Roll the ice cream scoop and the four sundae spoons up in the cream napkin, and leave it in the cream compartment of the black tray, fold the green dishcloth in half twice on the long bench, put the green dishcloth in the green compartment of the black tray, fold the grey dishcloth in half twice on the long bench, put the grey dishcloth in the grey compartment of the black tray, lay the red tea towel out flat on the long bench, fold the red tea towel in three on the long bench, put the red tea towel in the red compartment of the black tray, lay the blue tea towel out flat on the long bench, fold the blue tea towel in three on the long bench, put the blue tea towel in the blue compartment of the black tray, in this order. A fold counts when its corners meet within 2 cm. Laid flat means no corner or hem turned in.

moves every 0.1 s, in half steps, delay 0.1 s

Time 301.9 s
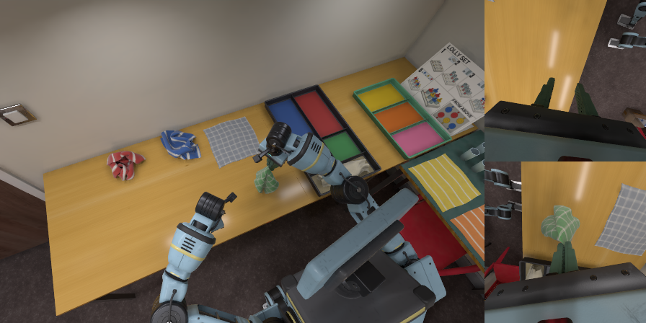C562 R538730368500600500424500565002e601699329 L482735311496600508541509409040e459701237

hold
hold
B505503500
B516511500
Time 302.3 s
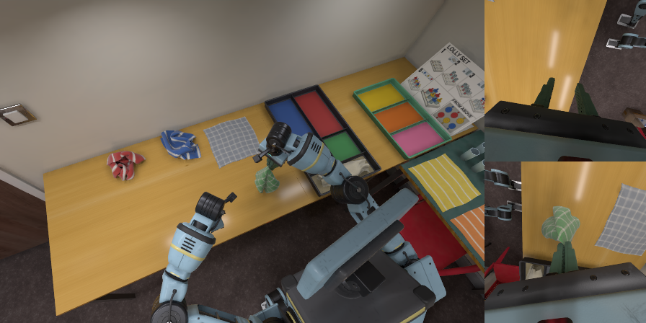C562 R538730368500600500424500565002e601699329 L482735311496600508541509409040e459701237

B529519500
B537524501
B538525501
B532521501
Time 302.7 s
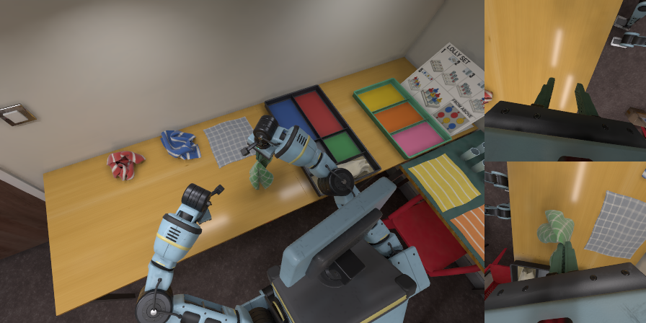C562 R525730377500600500424500565002e590699336 L468736320496600508541509409040e448701244

B520513500
hold
hold
hold
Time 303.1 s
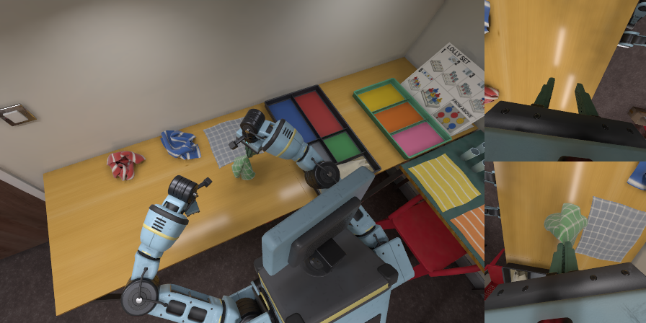C562 R517730381500600500424500565002e580699343 L461736325496600508541508409040e438701250

hold
hold
hold
hold
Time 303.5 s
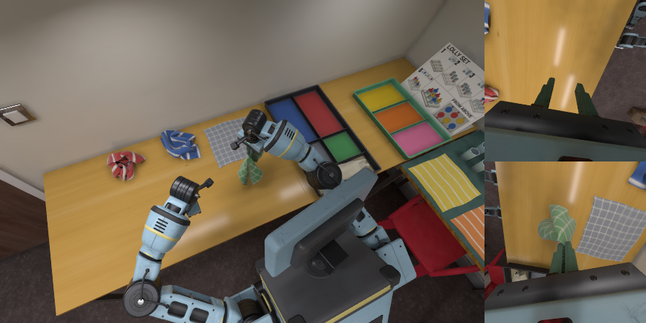C562 R518730381500600500424500565002e581699342 L462735324496600508541509409040e439701250

hold
hold
hold
hold
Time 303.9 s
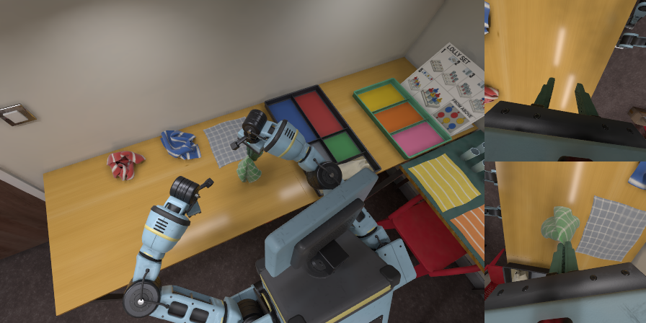C562 R518730381500600500424500565002e580699342 L462735324496600508541509409040e439701250

hold
hold
R500496500 L509502505504494500500
R503492499502500501500 L518502509511488500505
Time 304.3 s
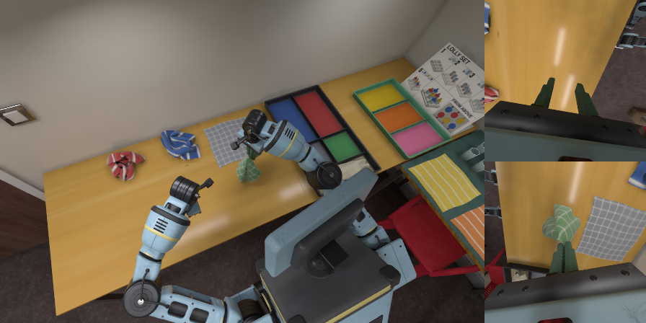C562 R518730381500600500424500565002e580699342 L462735324496600508541509409040e439701250

R503486497504500501500 L528504511518482498500
R506480496506500502500 L536506512522476498500
R504478495506500502500 L540508513524474499500
R504480495504500501500 L541506516524474499500e497512503
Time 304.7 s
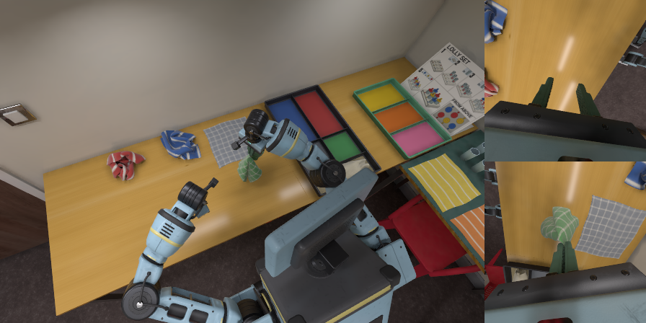C562 R519726380499600503424497565002e583697343 L468737327494598521555521419045e438702248

R504482495503500503500 L542504519525474497500e497514507
R504482495505500504500 L542506519523474496500e501504509
R504482495506500502500 L542506519522474498500
R504480495504500501500 L542504519524472499505
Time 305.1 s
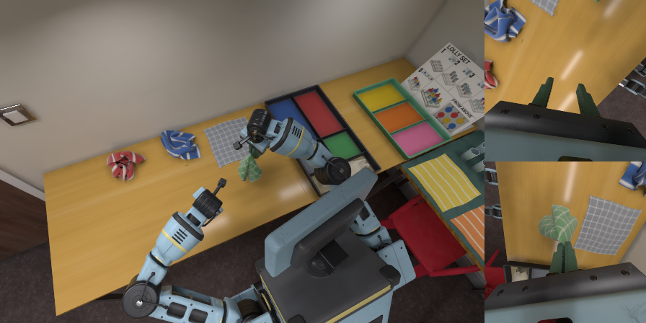C562 R519722379497600507424493565002e587694345 L477738331490593537570533436045e438704250

R504482495504500501500 L540506518524472499500
R502482494506500502500 L539506515524474499500
R502482494506500502500 L540506518524474499500
R503482497506500502500 L540506518524474499500
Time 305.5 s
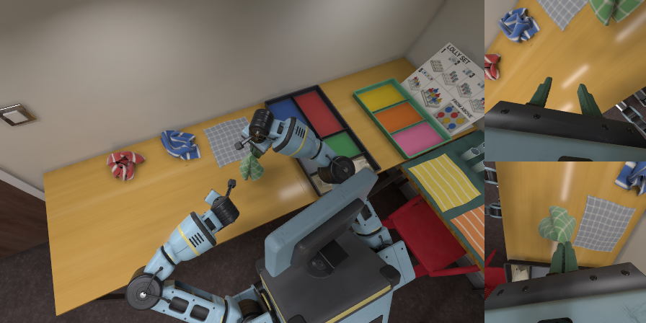C562 R520718378495599510424490565002e589691345 L486739334482585550581542458050e439702254

R503482499 L538508517525474497500e517486534
R503482499503500503500 L536510518524476492500
R503484499506500502500 L534510517526478489500
R504486501506500502500 L535510516527480487500
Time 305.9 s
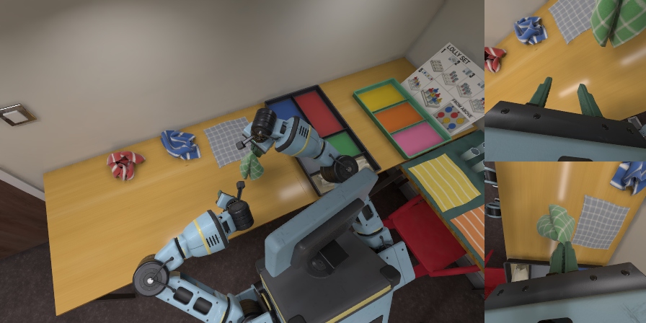C562 R521714377494599513425486564002e591689344 L494741339474575561588544482050e443700262

R502488501504500501500 L533508515527482485500
R501488498504500501500 L532510517525482484500
R501490498506500502500 L534510517525482484500
R502488501506500502500 L535510520527482485500e524508544
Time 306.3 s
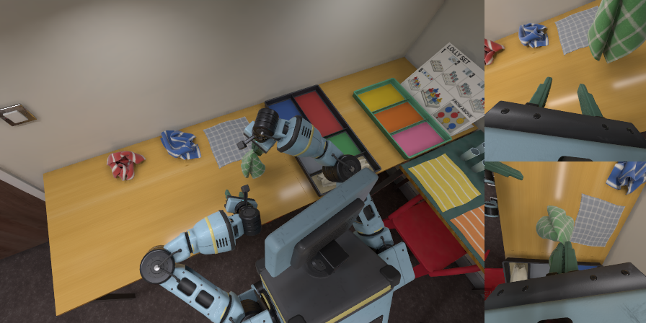C562 R521712377493598517425484564002e592687344 L502743342473565571593535504050e446702270

R503486499504500501500 L533510519527482485500
R503486497503500503500 L530508518527482485500
R501486496505500504500 L528508517527482485500
R503486499506500502500 L531508519527482485500
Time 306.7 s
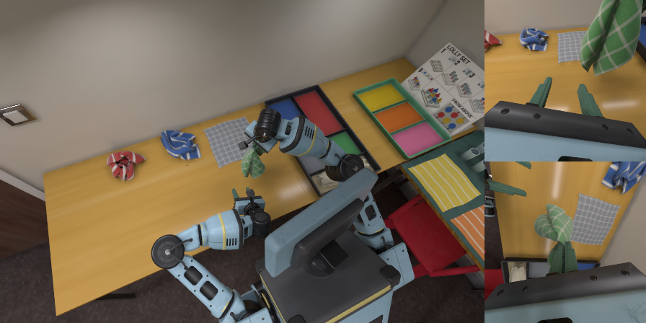C562 R522709377491598520425480563002e594686344 L509745346469553579595522523050e452705279

R501488498504500501500 L533508519525482484500e541516550
R500488500504500501500 L531508519525482484500e542508546
R500488500504500501500 L525506514522486487500e540496535
R500490500 L519504512516490491500e533492526
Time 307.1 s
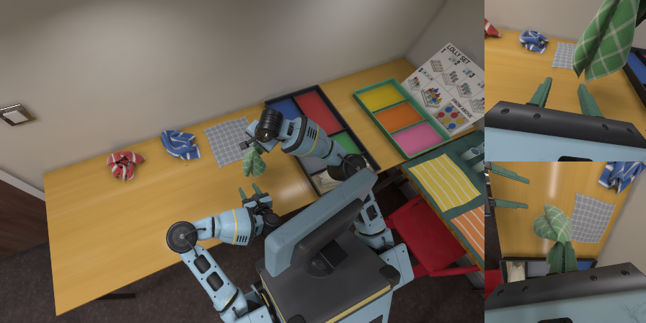C562 R522706377490597523425477563002e595684344 L515746350464541584592505538050e460708290

R500496500
hold
L501500498500500500500
hold
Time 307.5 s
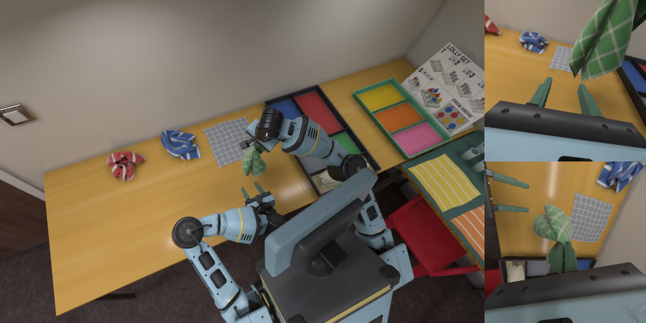C562 R522705377489597524426477563002e595684343 L517747351462537585591500541050e464707293

hold
hold
hold
L497500503500508500503
L496500505500516500495
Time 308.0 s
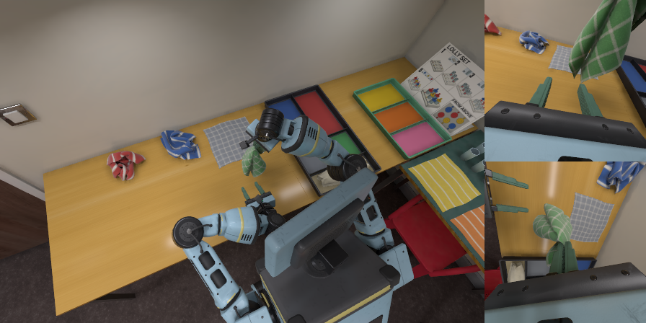C562 R522705377489597524426477563002e595684343 L517747351462537585591500541050e464707293

L493502506500524500500
L493504508500532500492
L493504508500536500500
L493504508498536499497e449504437
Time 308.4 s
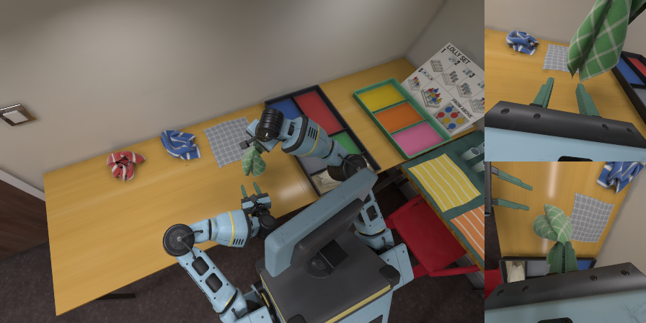C562 R522705377489597524426477563002e595684343 L516747353477537590597500525043e456708286

L494504510498536499500e454504437
L494504510500536500497e456510438
L491502512500534500500
R500500500 L490502509500534500500
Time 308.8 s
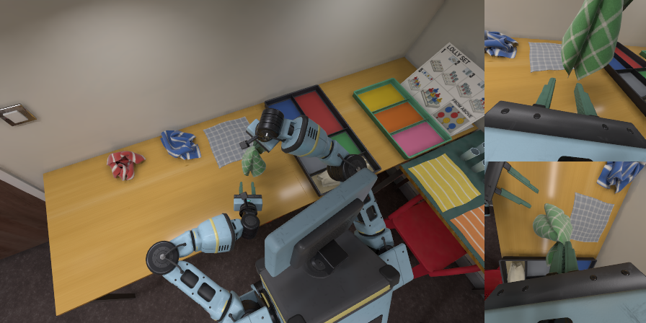C562 R522705377489597524426477563002e595684343 L515748355502538592600500498037e445710272

L493504506501528498500
L496502505501520498500
L500504511500512500500
L502506516500504500503
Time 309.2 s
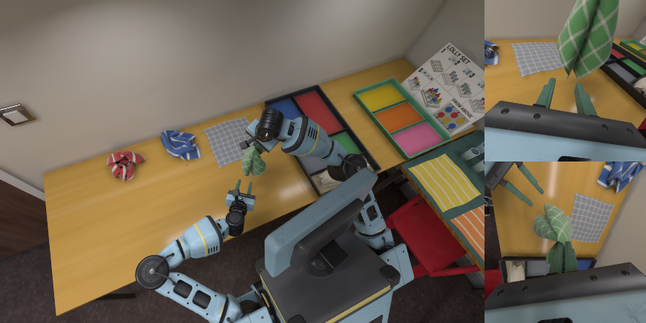C562 R522705377489597524426477563002e595684343 L513748356521538590597500478037e440713263

L508510524e510500523
L512512530500500500496e516502532
L511514532e516506532
L509512531e516504530
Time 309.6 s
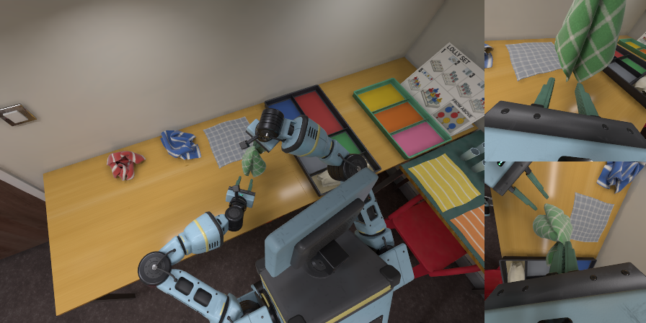C562 R522705377489597524426477563002e595684343 L515750361522538590597500476037e442713267

L509512533
L508512535
L506510530
L503506520
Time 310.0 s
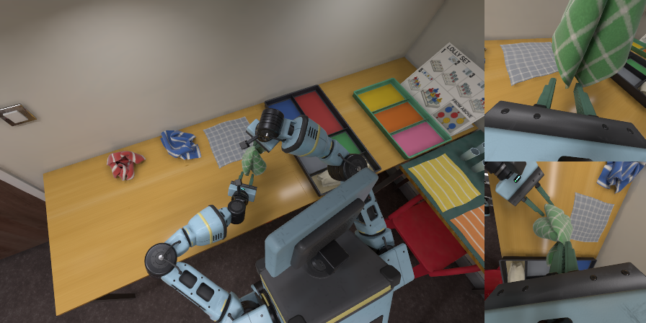C562 R522705377489597524426477563002e595684343 L517753369522538590597500476035e445715273

L503502510
L501500503
hold
hold
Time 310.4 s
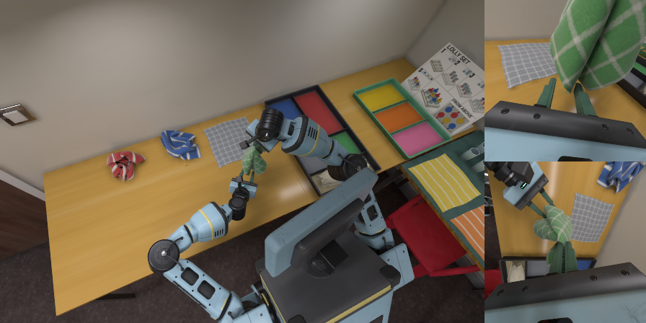C562 R522705377489597524426477563002e595684343 L517754372522538590597500476035e446715275

hold
hold
hold
hold
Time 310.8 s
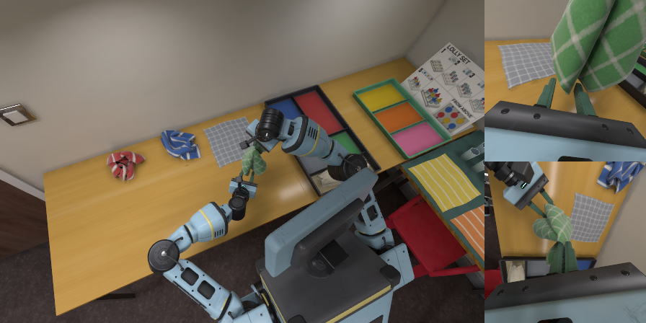C562 R522705377489597524426477563002e595684343 L517754372522538590597500476035e446715275

hold
hold
hold
hold
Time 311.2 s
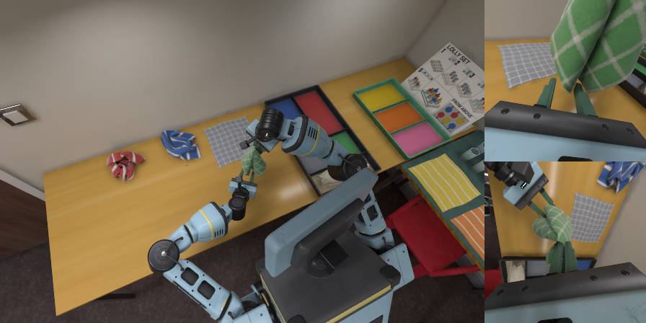C562 R522705377489597524426477563002e595684343 L517754372522538590597500476035e446715275

hold
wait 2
L500500500500500500492
hold
L500500500500500500492
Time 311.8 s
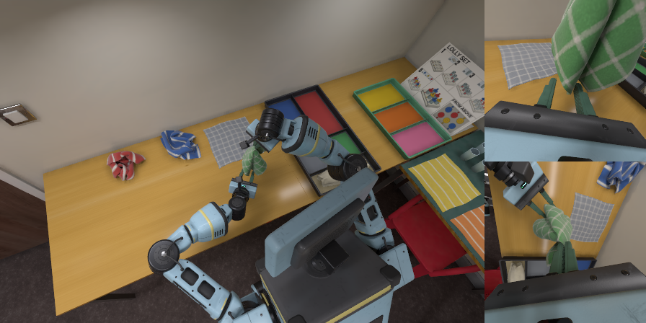C562 R522705377489597524426477563002e595684343 L517754372522538590597500476028e446715275

L500500500500500500492
hold
L500500500500500500492
hold
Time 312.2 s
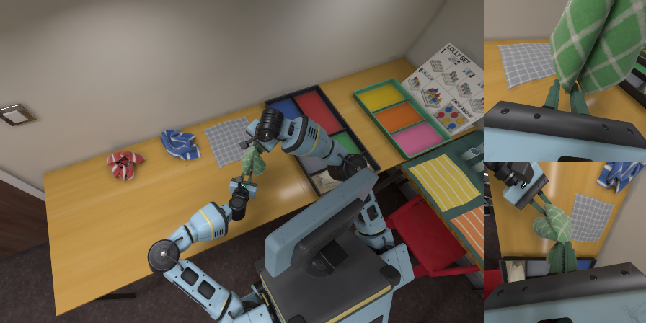C562 R522705377489597524426477563002e595684343 L517754372522538590597500476013e446715275

L500500500500500500495
hold
L500500500500500500497
hold
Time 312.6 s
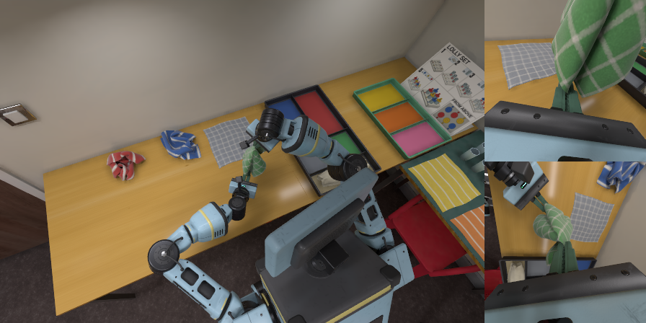C562 R522705377489597524426477563002e595684343 L517754372522538590597500476002e446715275

hold
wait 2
R502502501502502501500 L496494499502502507500
R506504500 L491486496501502513500
R512506502501504503500 L484480496502504522500
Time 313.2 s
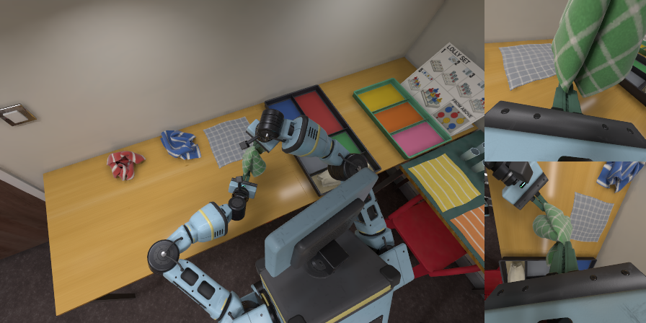C562 R522706377489596524426476563002e596684344 L516753371522538590597504475002e446715275

R513510505 L481474495504506529500
R513510505499504502500 L479472494504508534500
R511510504499506502500 L479472494504508534500e500466483
R511510504501506503500 L479474494504508534500e498482484
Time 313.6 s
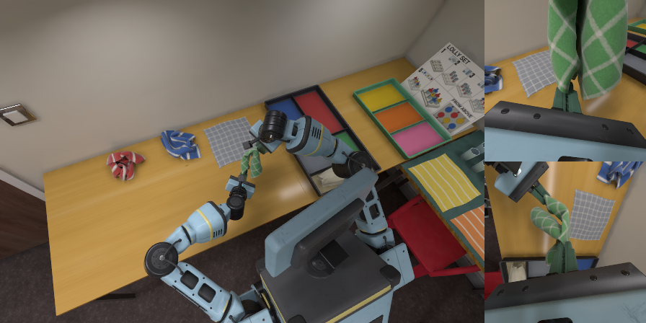C562 R525707378489596525428475565002e600684346 L512748370518540590592525471002e446706272

R513510505501504503500 L478474496504508534500e496486483
R514510503501504503500 L478474496505506532500e494488483
R512510502501506503500 L480474496505506532500e495488485
R512510502 L480474496504508534500e497488486
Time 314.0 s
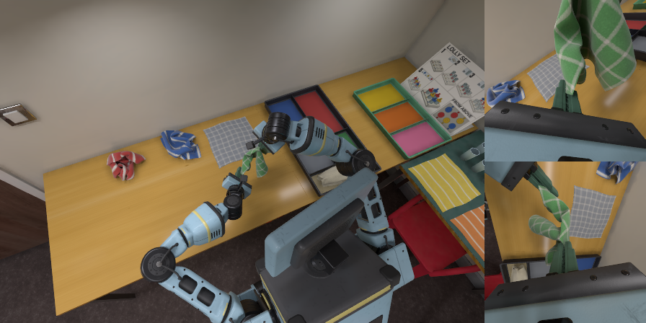C562 R528710379488596526431473568002e604685349 L508742369512541591581548467002e445703269

R511510504500504500500 L480472496504508534500e495492485
R511510504499506502500 L480472496505508532500e495496485
R511508504501506503500 L480472496505508532500e496498488
R514510503501506503500 L478474496505506532500e492502486
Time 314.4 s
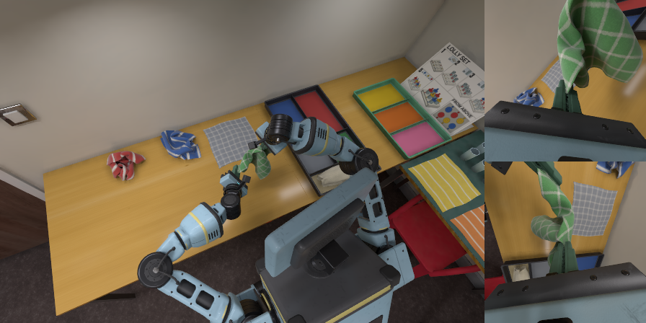C562 R530712379488596527435472570002e607686350 L503736368508540591565567465002e444701265

R514510503 L479474494505506532500e491500484
R513510505501504503500 L479474494504508534500e493500484
R513510505501506503500 L482474495505508532500e494500487
R512508502 L484478496503506525500e494504489
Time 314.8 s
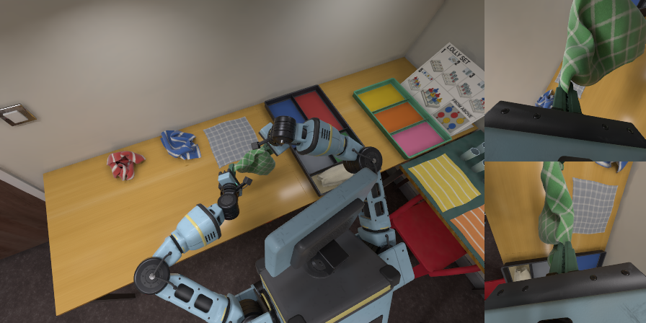C562 R533714380487595528438470572002e612687352 L499730367503538592544582464002e443701262

R508504501500504500514 L489484496503504520500e496506494
R506496500501506503513 L493480497501504524500e499500497
R509490499502508505522 L496472499499506530500e505494504
R513488499502510505500 L500466500498506532500e506492507
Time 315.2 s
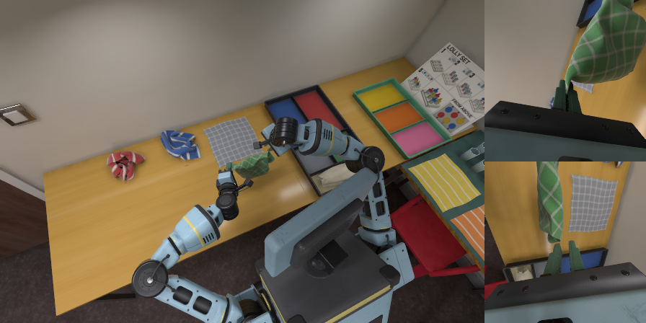C562 R535714381487595529441469574017e614687353 L496726366500537593527589464002e442702260

R513490501502512505506 L499466502501506530500e506492507
R511496498503512508500 L499470502501504526500e506492507
R512500496505512508500 L500478500499504519500e506494507
R510502495504508506500 L502488501
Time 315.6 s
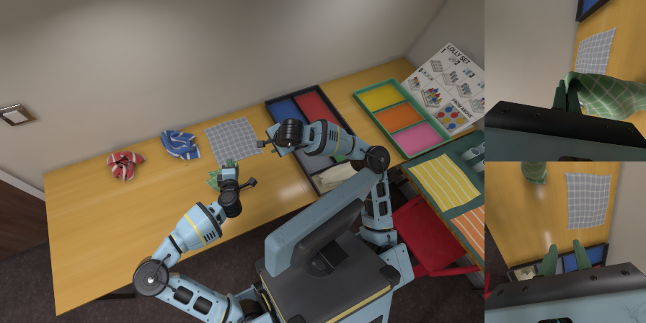C562 R538713380485593533449464578030e618686353 L496719366495537593506593463002e443700262

hold
L500500500500500500500
hold
hold
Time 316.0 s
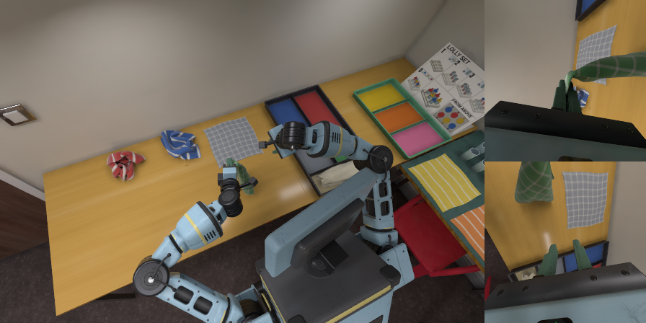C562 R539713380484592534452462579030e621686353 L496718366495538593504593463002e443699262

hold
R514502497503512510505 L502486501499504514500e506496507
R529504496506522517504 L506472502497506529500e508492512
R536504495509526521500e557510509 L507466503496506533500e511492515
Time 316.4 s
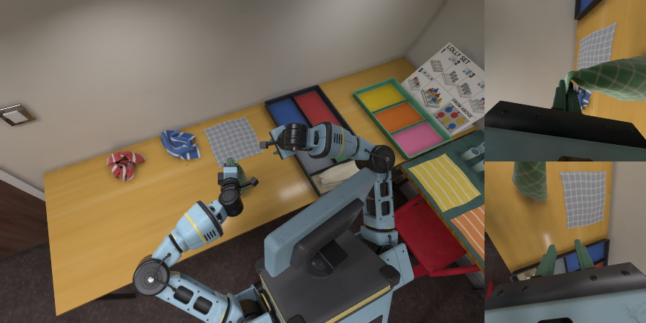C562 R540713379482591537459459581035e623686354 L496716367494538592497592462002e444699262

R534504494508526523500e550520511 L507466503496506533500e507494516
R528506494508528523500e546518509 L503466503498508533500e509496514
R526508493509528521504e539512504 L504466501498508533500e510492513
R523508490509526521500e530516505 L504464501496508533500e513484511
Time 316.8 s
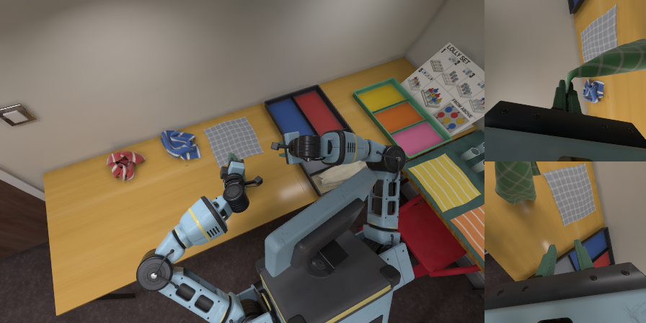C562 R548714378476585547484448584035e634689356 L498709367490538592472587461002e446698266

R521508491509526521500e524522509 L506464502496506533500e513486511
R517512489507526522500e521520508 L507468505498506532500e513492516
R514514486503524525500 L507472503497508531500e511496515
R509516482500520528500 L507476503497508531500e510494513
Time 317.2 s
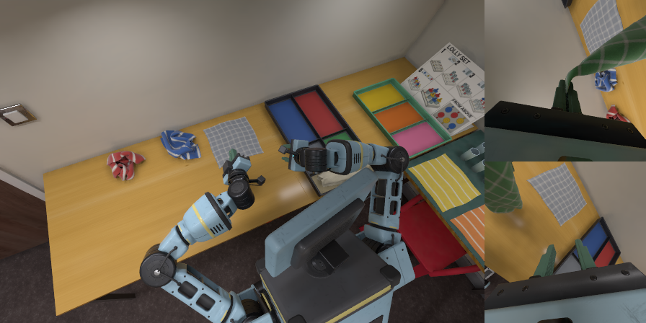C562 R552717376472577557509443582038e640693357 L499701368485537592449577461002e449695269

R504520480497514531503 L507482503497508531500e510494513
R495526479494512532500 L505484504495510530500e509494510
R488532480494514532500 L504486506495510530500e509496510
R485532479494514532500 L505486504495508528500e510492508
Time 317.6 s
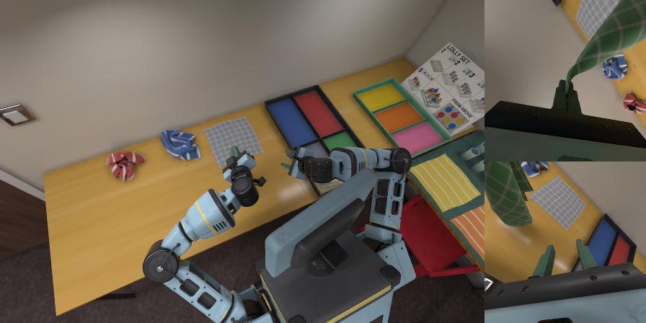C562 R552721371462571559531450581041e646697358 L500697368483537591431561462002e451694271

R485534477494514532500 L507486503495508528500e511494511
R485534477494514532500 L509486504495508530500e511492511
R485532477496512533500 L509486504495508530500e511494511
R483532476496512533505 L507484503495510530500e510494508
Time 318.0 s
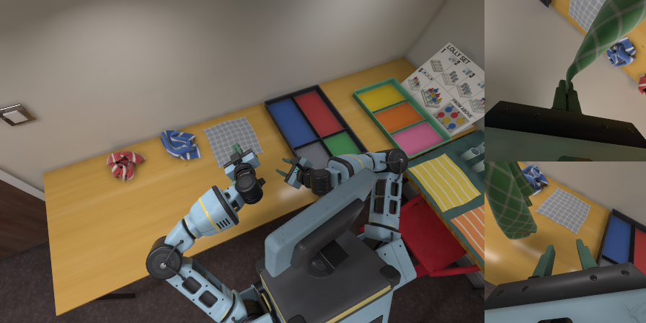C562 R549729367452563561551463578041e647703360 L502694369481537591417543465002e453693273

R483534476494514532500 L507486503495510530500e509496510
R483532476494514532497 L507486503495508528500e508494507
R485532477496512533500 L507488503495508528500e511496511
R487532478496512533500 L509486504495508530500e510494508
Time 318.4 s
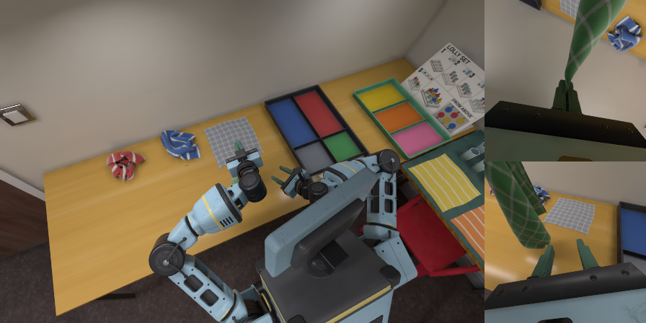C562 R545736361444552564565480573044e644710362 L504691370479536591407522470002e455691275

R488532476494514532500 L509486504495508530500e509498510
R488526480494510526500 L506488502497508525500e507502509
R492518486497508518500 L502492501498506516500e502506507
R497510492 L502494501499502508500
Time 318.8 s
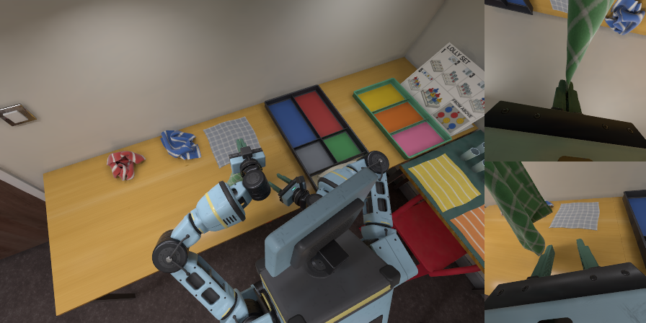C562 R543742357439542567573498568044e639719365 L505688370477534591403502475002e457691278

hold
R500500500500500500500
hold
hold
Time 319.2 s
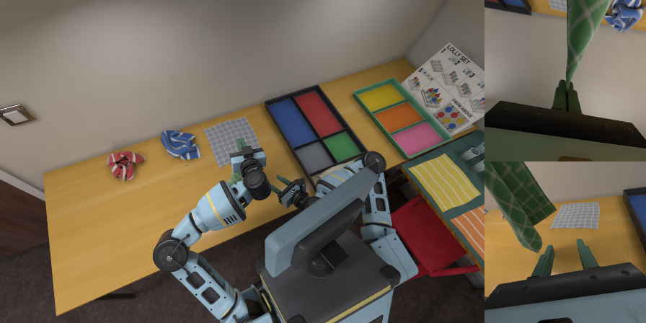C562 R543743356439541568575500567044e638721365 L505688371477534591403500475002e458691278

hold
hold
hold
hold
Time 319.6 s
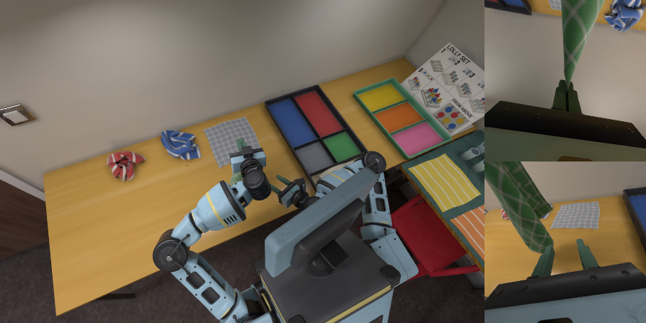C562 R542743356439541568575500567044e638721365 L505688371477534591403500475002e458691278

hold
hold
hold
hold
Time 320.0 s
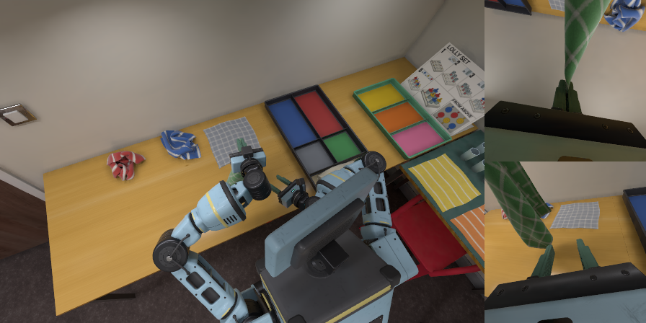C562 R542743356439541568575500567044e638721365 L505688371477534591403500475002e458691278

hold
hold
hold
hold
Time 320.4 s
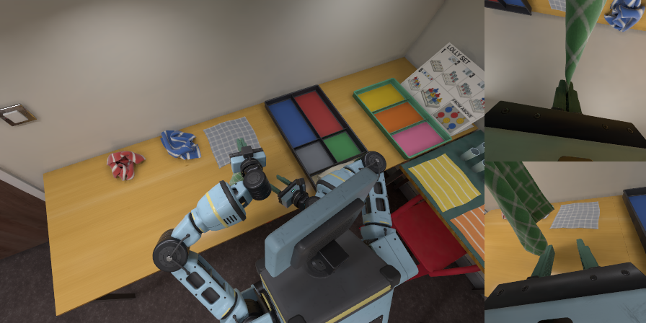C562 R542743356439541568575500567044e638721365 L505688371477534591403500475002e458691278

hold
hold
hold
hold
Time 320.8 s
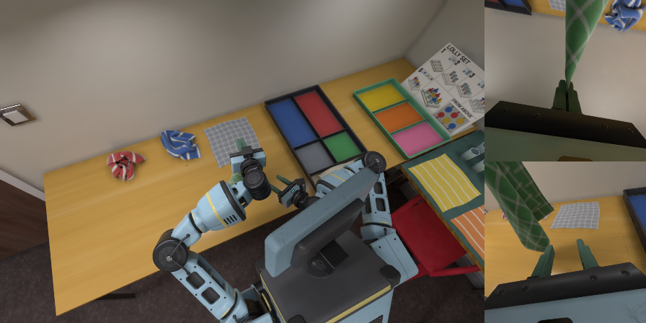C562 R542743356439541568575500567044e638721365 L505688371477534591403500475002e458691278

hold
hold
hold
hold
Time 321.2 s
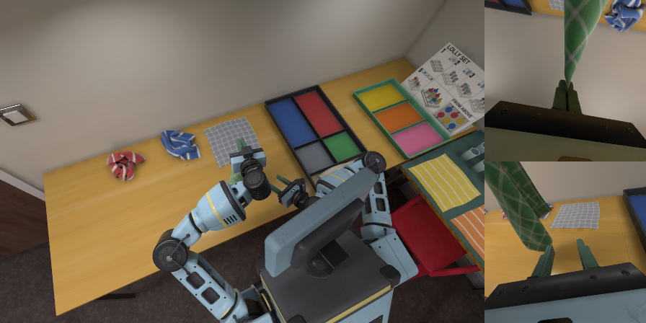C562 R542743356439541568575500567044e638721365 L505688371477534591403500475002e458691278

hold
hold
hold
hold
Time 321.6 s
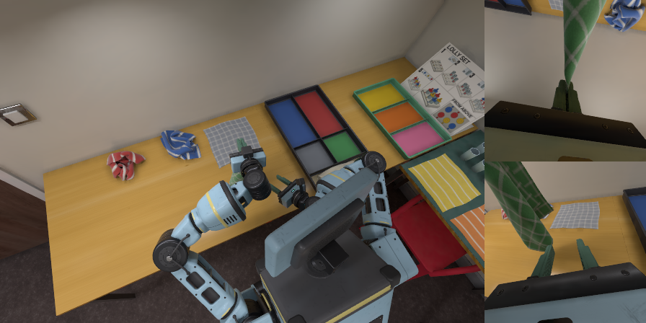C562 R542743356439541568574500567044e638721365 L505688371477534591403500475002e458691278

hold
hold
hold
hold
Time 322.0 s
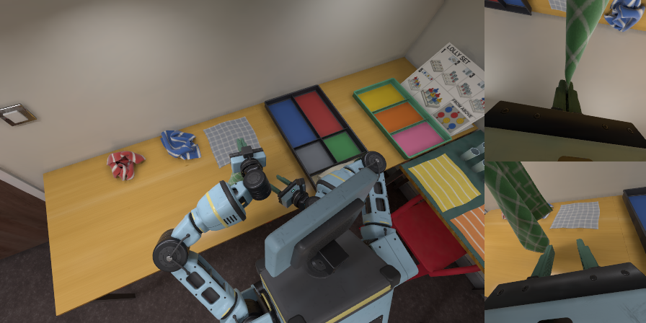C562 R542743356439541568574500567044e638721365 L505688371477534591403500475002e458691278

hold
hold
hold
hold
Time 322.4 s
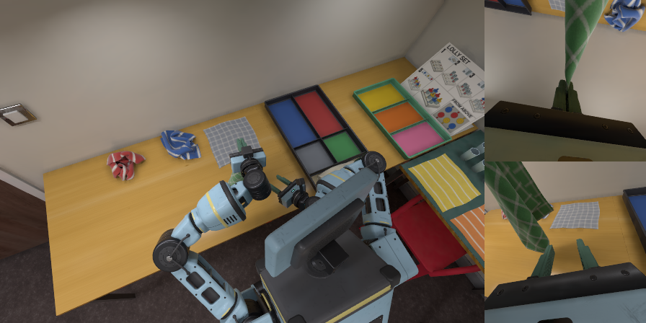C562 R542743356439541568574500567044e638721365 L505688371477534591403500475002e458691278

hold
hold
hold
hold
